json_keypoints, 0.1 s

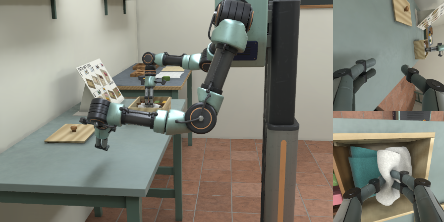R 469 -491 83, 0 21 -98, 1 98 21, 7, tips 0 -13 144, 12 11 146, -12 11 145. L 521 141 111, 15 -79 -60, -21 -61 76, 50, tips 0 34 146, 12 -33 147, -12 -33 147. Base. Camera 110 1551 563, 13 -96 -24, -99 -13 -2
{"right": {"points": [469.2, -516.8, 200.5, 469.2, -504.2, 80.5, 469.5, -478.0, 86.2], "thumb": [0.0, -13.0, 144.1], "index": [11.5, 10.7, 145.7], "middle": [-11.5, 11.1, 145.4]}, "left": {"points": [503.8, 235.4, 183.0, 513.9, 119.2, 138.1, 528.8, 162.2, 84.8], "thumb": [0.0, 34.2, 145.6], "index": [11.5, -32.9, 146.8], "middle": [-11.5, -33.1, 146.8]}, "base": [0.0, 0.0, 0.000]}

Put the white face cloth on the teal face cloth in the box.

{"right": {"points": [470.0, -518.9, 196.5, 470.1, -503.9, 77.0, 470.3, -484.1, 81.2], "thumb": [0.0, 4.7, 135.2], "index": [11.5, -3.7, 139.1], "middle": [-11.5, -1.5, 140.3]}, "left": {"points": [503.9, 235.8, 182.8, 514.0, 119.6, 137.9, 528.8, 162.5, 84.8], "thumb": [0.0, 34.9, 145.6], "index": [11.5, -32.5, 146.7], "middle": [-11.5, -32.7, 146.7]}, "base": [-0.1, 0.2, 0.000]}
